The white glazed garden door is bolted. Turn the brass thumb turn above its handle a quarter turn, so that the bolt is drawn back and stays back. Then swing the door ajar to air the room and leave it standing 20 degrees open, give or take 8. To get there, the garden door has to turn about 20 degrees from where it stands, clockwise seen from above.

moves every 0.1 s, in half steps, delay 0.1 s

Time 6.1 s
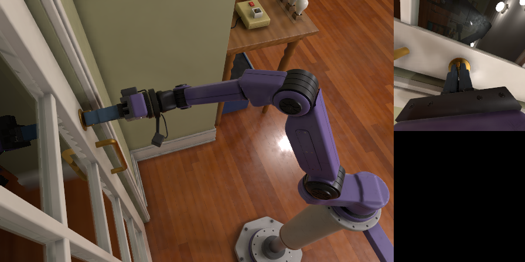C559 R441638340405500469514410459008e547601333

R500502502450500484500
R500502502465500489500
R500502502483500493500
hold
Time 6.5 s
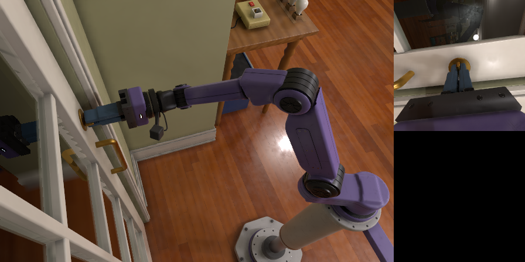C559 R441637340405500469501400498008e547601334

R500502502500500500500
hold
R500502502500500500536
hold
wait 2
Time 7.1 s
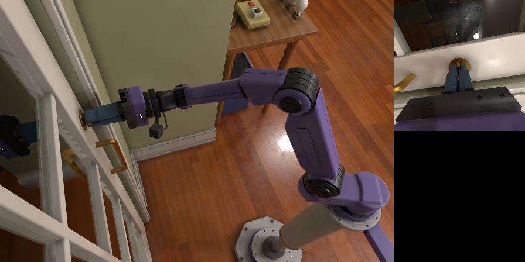C559 R441638340405500469500400500016e547601334

hold
hold
R504500501
R521502505498500500500
R540504514497502495500
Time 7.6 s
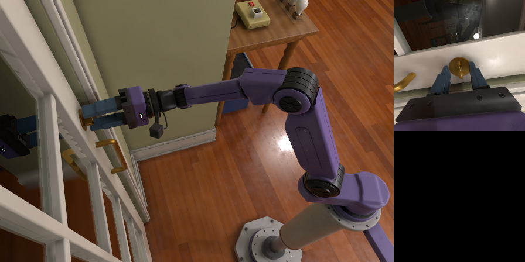C559 R442638340405500469500400500044e547601334

R542508517490508488500
R536512516481512481500
R532516513477514478500
R528522512475514478500
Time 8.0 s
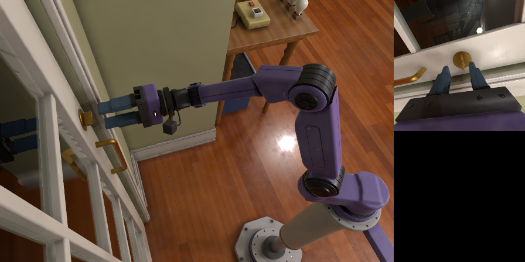C559 R450639343404506474492401509044e554597333

R523526510475514476500
R519530509475514476500
R517534507475514478500
R515538506475514476500
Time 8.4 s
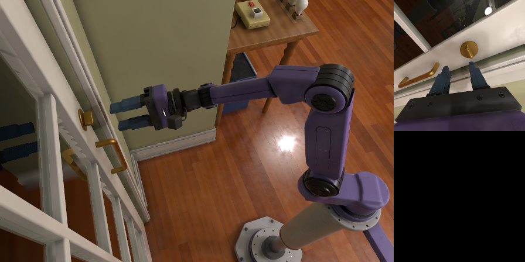C559 R456645346403519482477407529044e559594331

R511540506477514476500
R509542505477514476500
R508546503475514476500
R508548503475516476500
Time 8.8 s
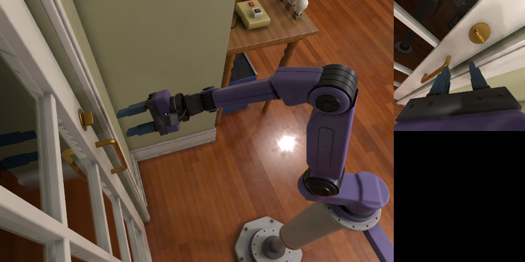C559 R459654347406533488465420549044e560594330

R506550501477516476500
R504550501475514478500
R502550500475514478500
R502552500477514476500
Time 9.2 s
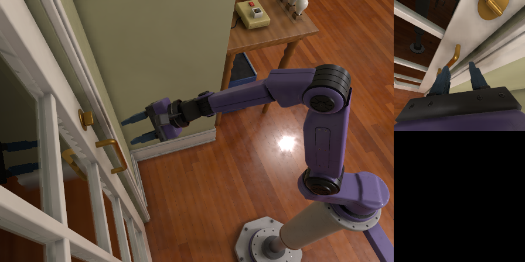C559 R460665347413547490459438567044e557595331

R500552498475514476500
R498550498475514476500
R495550495475514476500
R492548497475516478500
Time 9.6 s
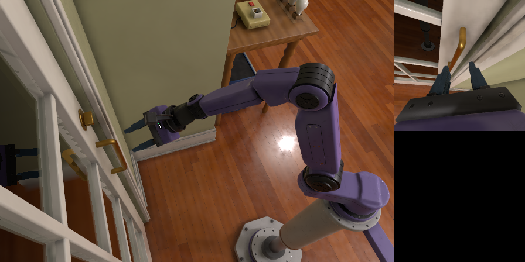C559 R460677347422561489458460581044e552598334

R491546495475516478500
R485544492475514476500
R481538489475514478500
R478534488477514480500
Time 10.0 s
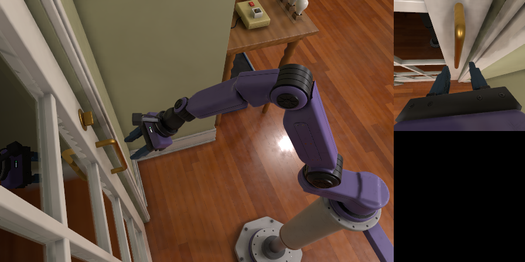C559 R457687346432572485462483591044e544602337

R472532488484510483500
R467528489491506491500
R467520489495504495500
R471512489
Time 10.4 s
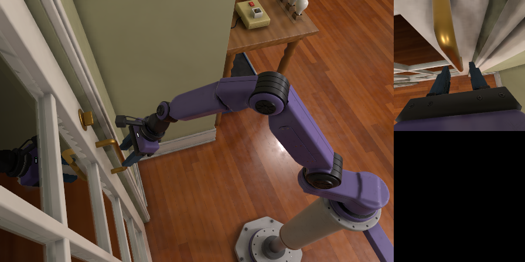C559 R450695343440578480468500595044e535610338

R483506493
hold
hold
R500498500500500500460
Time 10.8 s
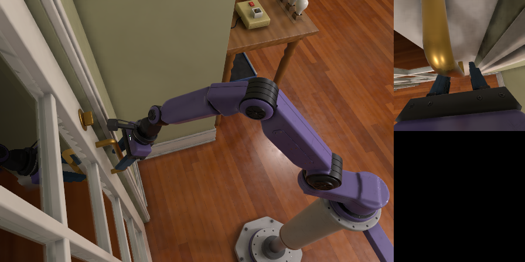C559 R447696342441578480469500595044e533612337

R500498500500500500460
R500500500500500500460
hold
hold
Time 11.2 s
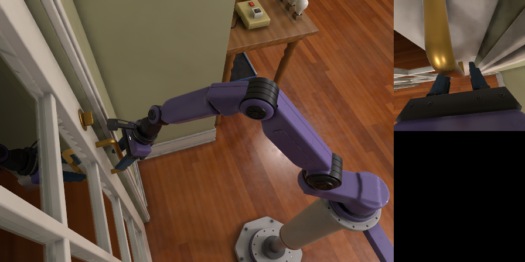C559 R447696342440578480469500595044e533611337

R500500500500500500480
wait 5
R512500504
R523500506500504500500
R539500510500506500500
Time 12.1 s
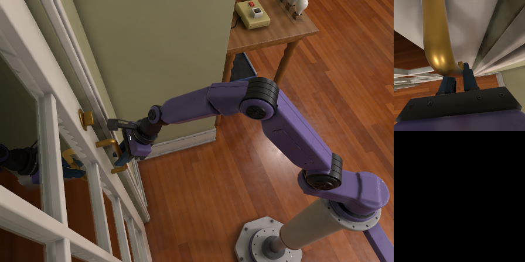C559 R448696342440578480469500595020e533611337

R551500512500506500500
R565500514500508500500
R573500515500510500500
R581500514500510500500
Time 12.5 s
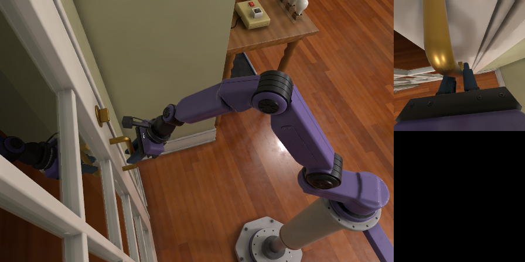C559 R458696345439578484475500597020e540606338

R585500513500510500500
R587500511500512500500
R588500509500512500500
R588500507498512498500
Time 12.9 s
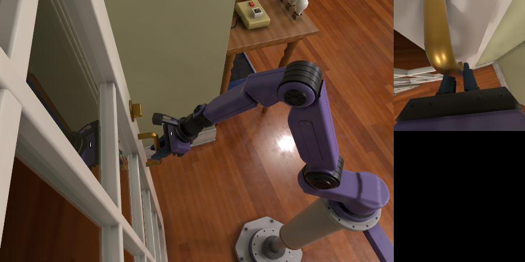C559 R476696348437577490484500599020e550599337

R588500506498512498500
R585500503500512500500e552480492
R579500500500510500500
R555500498500506500500
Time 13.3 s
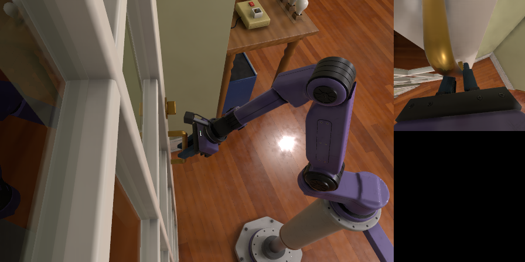C559 R496696350437578496494500600020e562594335

R531500499500504500500e514496486
R514500498e501500478
R516500498500502500500e502502472
R522500499500504500500e506500475
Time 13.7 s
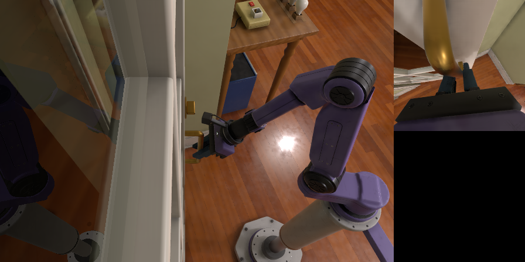C559 R505696350437578498497500600020e567592331

R527500498500506500500e512500476
R533500497500506500500e514500472
R537500498500506500500e517500470
R533500497e516500476
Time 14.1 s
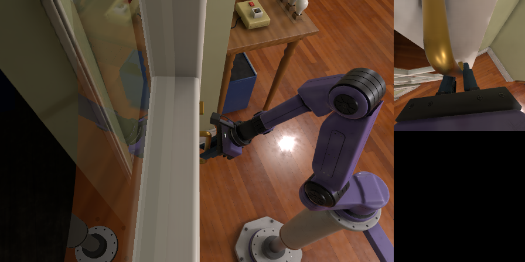C559 R511696349437577500501500600020e569592326

R521500497
R506500499500502498500
hold
hold
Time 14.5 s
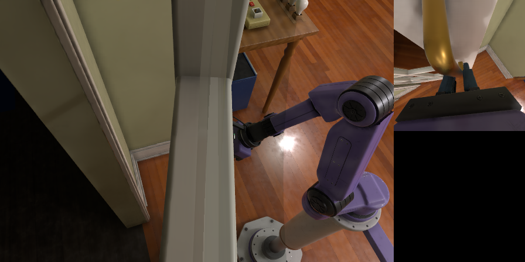C559 R517696349437578502503500600020e571592323

R498500500500500500526
hold
hold
hold
hold
